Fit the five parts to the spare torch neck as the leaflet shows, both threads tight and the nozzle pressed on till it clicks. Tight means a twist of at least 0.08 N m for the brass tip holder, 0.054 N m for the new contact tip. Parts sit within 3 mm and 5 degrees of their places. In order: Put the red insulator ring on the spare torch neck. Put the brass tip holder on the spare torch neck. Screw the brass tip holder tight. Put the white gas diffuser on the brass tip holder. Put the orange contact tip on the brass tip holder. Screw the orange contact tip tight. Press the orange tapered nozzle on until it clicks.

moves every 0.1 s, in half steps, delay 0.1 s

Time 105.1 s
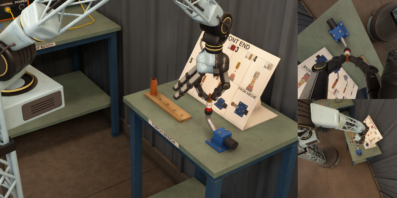C530 R555713619500600500401500512004t500485675i530618663m500512677r470620661e486576555

R500498500500598500500i500493505m500470484r500491506
R500498502500598498500i500494504r500494504e487478541
R500498502500600498500i500496503r500498501
R500498500500600500500i500495503
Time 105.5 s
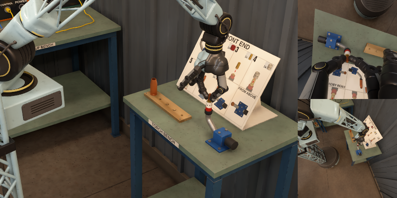C530 R555713619500600500433500575003t500485675i530609669m500512677r470605672e484571564

R502498500500600500500
R502498500500600500500i500498501
R502498500500600500500i500497501r500505497
R502498500500602498500
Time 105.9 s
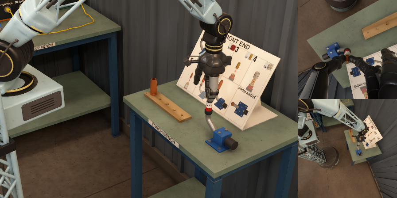C530 R555713620500600501501499600003t500485675i530605672m500512677r470603674e481567574

R502498500498604498500i500496502
R502498500500604500500i500494503
R502498498500604500500
R502498498500604500500
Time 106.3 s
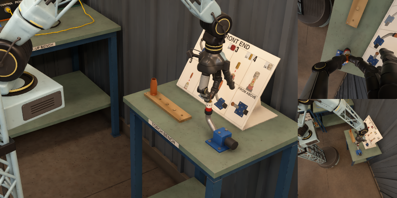C530 R555713620500600501569499572003t500485675i530600674m500512677r470607671e479564584

R502498498498604500500i500497501e491494542
R502498498500604500500
R499498496500604500500
R499498496500604500500
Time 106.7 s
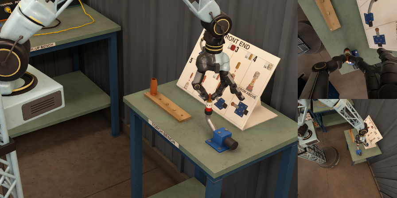C530 R555714620500600501600500504003t500485675i530596676m500512677r470608671e477563594

R500498498500606500500
R499498496500606500500
R497498496498604500500
R497498496498604500500
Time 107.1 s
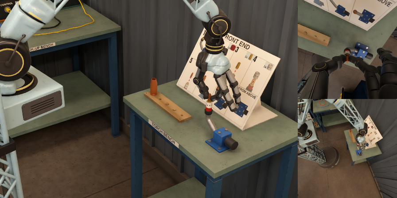C530 R556714620500600501574500433004t500485675i530596676m500512677r470608671e474563604

R498498498500604500500
R496498499500578500500
R496498499500536502500
hold
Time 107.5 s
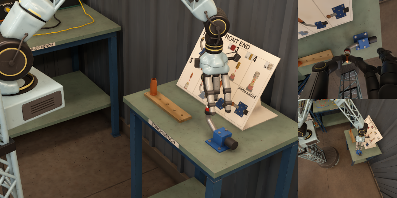C530 R556714619500600500520500402004t500485675i530596676m500512677r470608671e472564613

hold
R496498499500502500500
R496498499500524500500
R496498499500546500500
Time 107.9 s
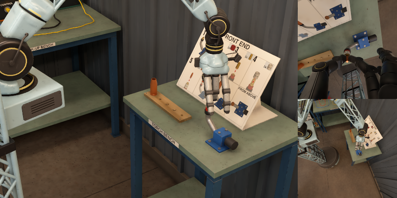C530 R556714619500600500516500401004t500485675i530596676m500512677r470608671e472564614

R496498499500558500500
R496498499500560502500
R496498501500560502500e494506523
R496498501500560502500
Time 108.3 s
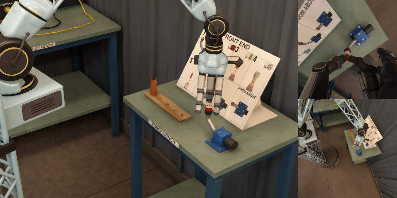C530 R556714619500600500475501403004t500485675i530596676m500512677r470608671e470565619

R496498501500560500500
R496498501500562500500
R496498501500562500500
R496498501500560502500
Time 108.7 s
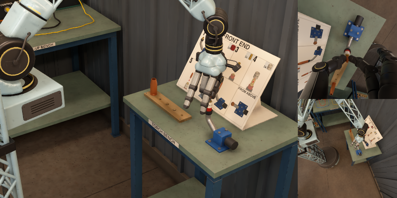C530 R555714619500600500435501424004t500485675i530596676m500512677r470608671e469566625

R496498501500560502500
R496498501500558500500
R496498503500538500500
hold
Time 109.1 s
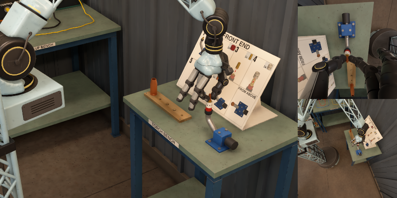C530 R555714619500600500410501457003t500485675i530596676m500512677r470608671e468569631

hold
hold
R496496503t500510496i500499500m500484493
Rt500501500i500499500m500499500
Rt500499500i500501500m500501500
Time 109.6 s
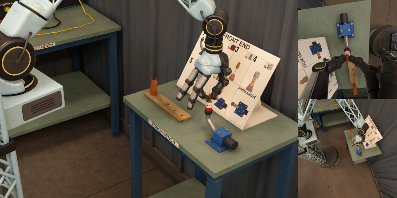C530 R555713619500600500409500459004t500484676i530595676m500512678r470608671e468569632

Ri500501500
Rt500500499m500500499
R500498500t500500499m500501499
R500488500t500496499i500502499m500505499r500501499
R498476500498498500500t500498499i500509495m500503500r500506496
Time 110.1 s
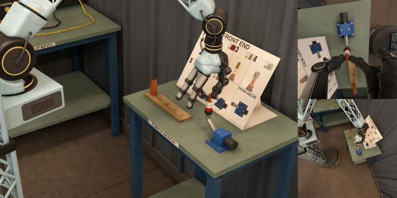C530 R555713619500600500409500459009t500482676i530596676m500514677r470608671e467569632

R488464512498492498500t500495500i500513493m500505501r500508495
R475460533496486499500t500493501i500518489m500507501r500510493
R457472556493476497500t500490501i500517489m500510501r500507495
R442492577489468496500t500489500i500513490m500511500r500509492
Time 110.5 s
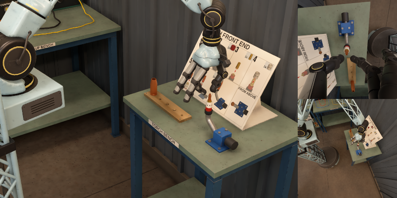C530 R553706622501600499411500454019t500478675i530609669m500520678r470613666e462565633

R438506586489464494500t500493500i500509493
R436510586489464494500t500496500m500504500r500505496e441484537
R436512584489464494500i500503497r500509492
R436514584491464493500i500501499r500508493
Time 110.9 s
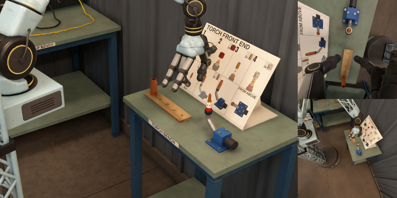C530 R540706639506600493425500434038t500468676i530623658m500530678r470618663e449561640

R434518587491464493500r500505496
R436518584492464491500
R438520584492464491500
R435522582492464491500
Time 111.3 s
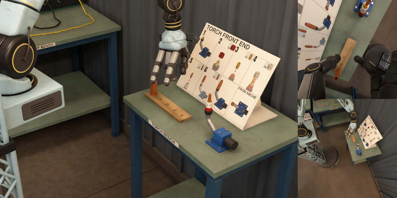C530 R527710656514598489445498417039t500468676i530624657m500530678r470625657e437559648

R437528582494464489500
R439530580496464489500
R442534575496466490500
R449536568496470490500
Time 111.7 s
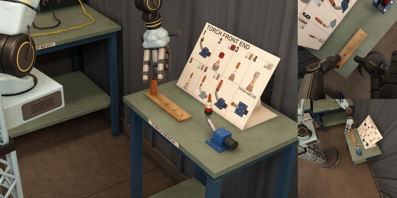C530 R514715673525596490469498405039t500468676i530624657m500530678r470625657e425561657

R460538552497476492500
R470538536499480494500
R485532517501486496500
R495522505
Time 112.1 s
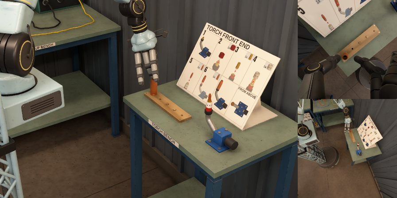C530 R505723685532595492487496401039t500468676i530624657m500530678r470625657e418565664

R500512500500498498500
R500506500
R500504500
hold
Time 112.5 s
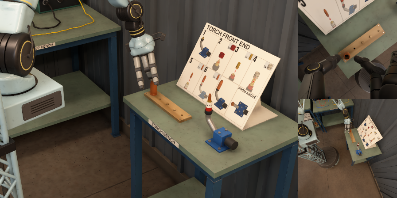C530 R504726686533594493490496401039t500468676i530624657m500530678r470625657e417567666

hold
hold
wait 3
R500510500
R502520500
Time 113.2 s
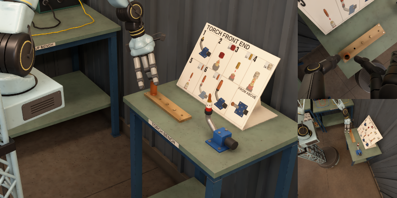C530 R505727685533594493490497401039t500468676i530624657m500530678r470625657e418567666

R502530500
R502532500
R500534500
R500532498
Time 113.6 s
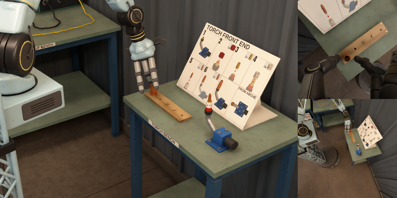C530 R505732685533594493490497401039t500468676i530624657m500530678r470625657e420571669

R500526498
R500520500t500502500m500498500
R500514500t500505500m500495500
R500510500
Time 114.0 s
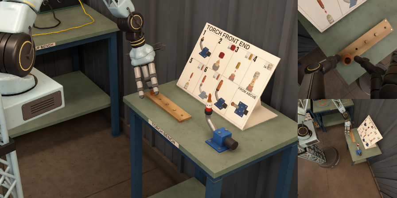C530 R505738685533594493490497401039t500468676i530624657m500530678r470625657e422575672

Rt500505500m500495500
Rt500505500m500495500
Rt500502499m500496499r500499501
Rt500506498i500495504m500491497r500496504
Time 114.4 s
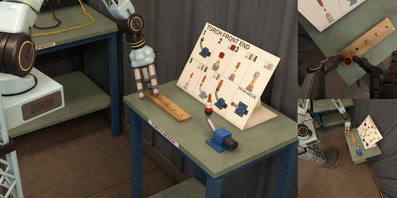C530 R505739685533594493490497401027t500473676i530624657m500524678r470625657e423576672

Rt500510496i500493506m500484494r500493506
Rt500512496i500492506m500482493r500492507
Rt500513496i500492506m500481493r500490508
Ri500492506r500493505
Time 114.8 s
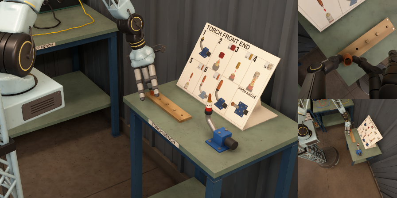C530 R505739685533594493490497401023t500475675i530618662m500522677r470617663e423576672

Ri500492505r500494504
Ri500492505r500496503
Ri500492505r500495503
Ri500492505m500482493
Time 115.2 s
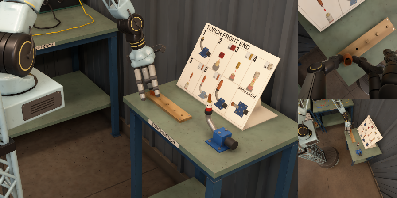C530 R505739685533594493490497401023t500476675i530608669m500522677r470610669e423576672

R500494500i500492505m500483494r500498501e507492491
R500484498t500511496i500493504r500497502e502484486
R505466491e494474479
R509446484500502500500e489464470
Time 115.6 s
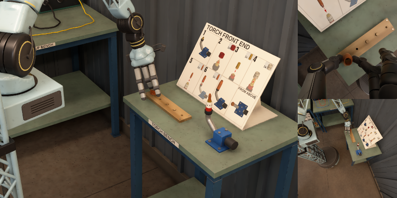C530 R505738685533594494490497401023t500476675i530599675m500522677r470606672e424574671

R521430468r500499500e494454456
R534426449500504500500
R543432434
R550438424500504500500i500499500r500497501
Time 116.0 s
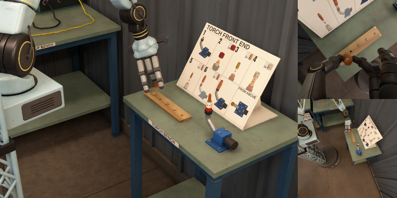C530 R509725679533594493489497401023t500476675i530597676m500522677r470602673e422565662

R551444422500504500500
R553448420500506500500i500499500r500495502
R555452417i500498500r500495502
R554456415498504500500
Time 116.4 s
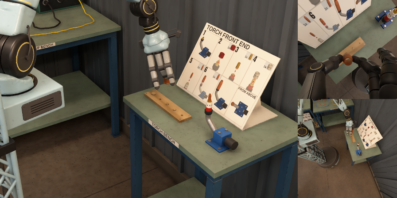C530 R520713663533594493486497401023t500476675i530596676m500522677r470599674e428557650

R554458413498506500500
R556460415500506500500
R558462415500504500500e534482441
R558466413500504500500e534484441
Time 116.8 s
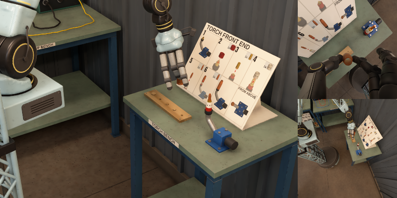C530 R531704646533594491482497402023t500476675i530594676m500522677r470596676e434552638

R554470415500504500500e532490450
R551474422500504500500e531494456
R543482434498504498500e528496465
R537490445e524500474
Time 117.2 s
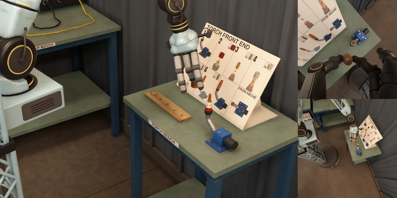C530 R543698628532594491480497402023t500476675i530594676m500522677r470596676e441549627

R525496459500502500500e519504482
R514504475500502500500
R508506488
R504506497
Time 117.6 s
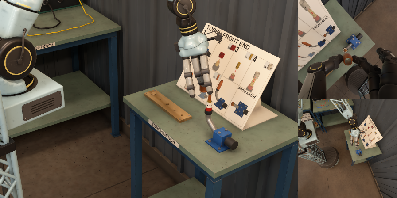C530 R549697619532594490478497403023t500476675i530594676m500522677r470596676e445549623

R500504500
hold
hold
hold
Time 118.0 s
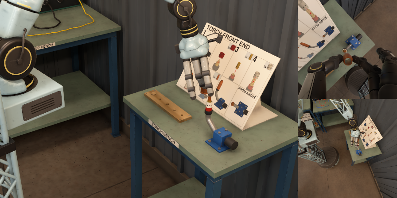C530 R549698619532594489478496403023t500476675i530594676m500522677r470596676e446550623

R500500500
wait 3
R506498501
R514500502
R521502502
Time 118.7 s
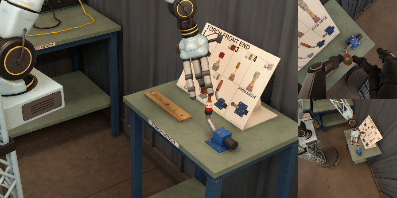C530 R550698619532594489478496403023t500476675i530594676m500522677r470596676e446550623

R523506504
R517512503
R511518502
R504522501
